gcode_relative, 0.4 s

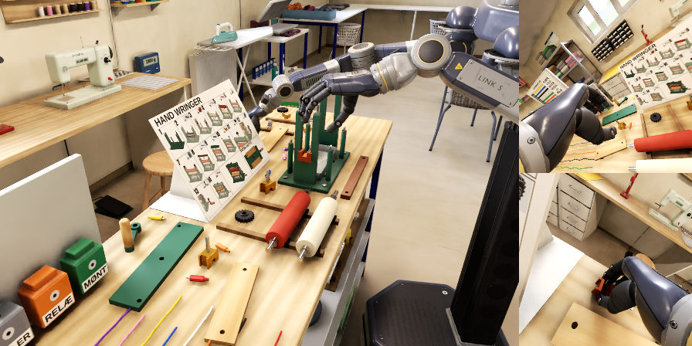R 746 -193 17, 4 20 -98, 98 -21 0, 22, tips 16 29 124, 21 66 125, 4 66 125, -13 63 122, -28 63 109. L 490 359 311, 43 0 -90, -90 0 -43, 42, tips 15 -18 124, 21 -75 125, 4 -75 125, -13 -76 122, -27 -78 109. Base. Camera 490 1149 600, 14 -87 -47, -99 -15 0

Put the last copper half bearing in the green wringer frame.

T1 G91 G1 X0.6 Y0.2 Z8.3 A0.0 B0.0 C0.0 S6.7
T2 G91 G1 X0.0 Y0.0 Z0.0 A0.0 B0.0 C0.0 S42.1
